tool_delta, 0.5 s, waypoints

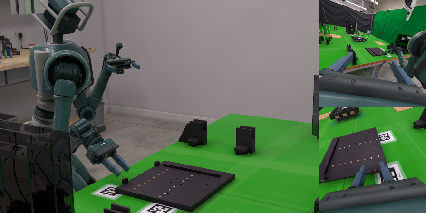R -149 612 1595, 69 57 -45, -55 0 -84, 40. L -171 389 2323, 40 7 -91, -92 2 -40, 110. Camera 1475, -1 24 97, 100 3 0

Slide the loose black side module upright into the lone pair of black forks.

R484500526500500500500 L500500500
